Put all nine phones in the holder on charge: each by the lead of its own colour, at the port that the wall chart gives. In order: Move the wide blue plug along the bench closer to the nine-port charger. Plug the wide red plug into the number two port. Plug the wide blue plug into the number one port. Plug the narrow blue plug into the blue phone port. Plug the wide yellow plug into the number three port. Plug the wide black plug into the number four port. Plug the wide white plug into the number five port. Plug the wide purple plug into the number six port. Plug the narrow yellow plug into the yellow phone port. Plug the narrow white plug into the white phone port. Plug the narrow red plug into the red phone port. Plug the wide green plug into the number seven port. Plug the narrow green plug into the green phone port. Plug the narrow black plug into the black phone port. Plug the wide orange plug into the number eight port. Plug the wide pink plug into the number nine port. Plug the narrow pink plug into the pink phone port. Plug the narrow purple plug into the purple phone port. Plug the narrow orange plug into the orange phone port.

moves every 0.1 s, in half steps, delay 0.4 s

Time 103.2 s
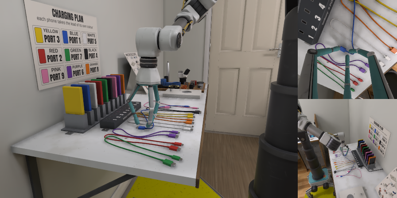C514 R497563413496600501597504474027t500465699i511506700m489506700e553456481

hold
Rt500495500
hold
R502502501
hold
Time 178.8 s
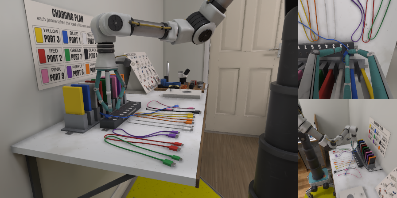C514 R462551422501600500423501436021t500471700i509505700m490506700e550478451

R497520500
R498516496
R496512492
R497508490
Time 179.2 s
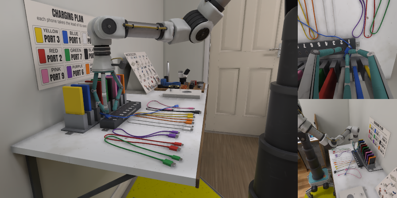C514 R459553424501600500421501439021t500471700i509505700m490506700e548477449

R497508490
R498508493
R500512497
R503512500
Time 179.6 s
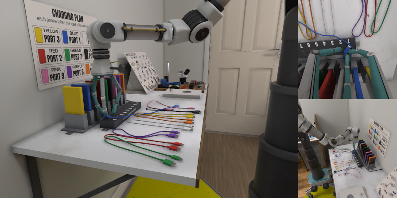C514 R458556423501600500421501439021t500471700i509505700m490506700e547477448

R504510501
hold
hold
hold
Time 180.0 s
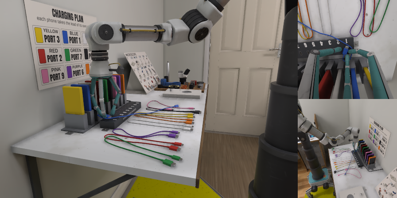C514 R457558422501600500421501439021t500471700i509505700m490506700e546477446

hold
R506500499
hold
hold
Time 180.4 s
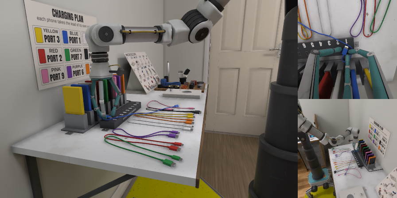C514 R457558422501600500421501439021t500471700i509505700m490506700e546477446

hold
hold
Rt500509500
hold
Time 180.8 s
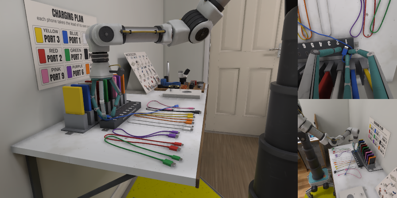C514 R457558422501600500421501439021t500471700i509505700m490506700e546477446

hold
Rt500504499
Rt500505499m501498500
Rt500506499i501500500
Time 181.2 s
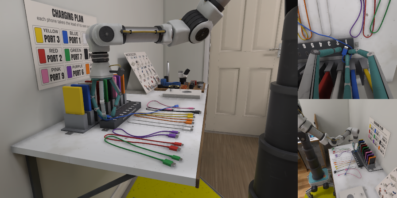C514 R457558422501600500421501439017t500476700i509505700m490506700e546477446

Rt500506499i502500500m501496499
R503502500
Rt500505498i502499500m501494498
hold
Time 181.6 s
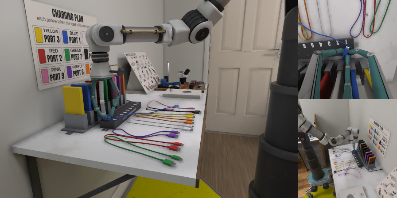C514 R457558422501600500421501439015t500480700i509506700m490507700e546477446

hold
hold
R511500498499498502500
R518500496499496502500
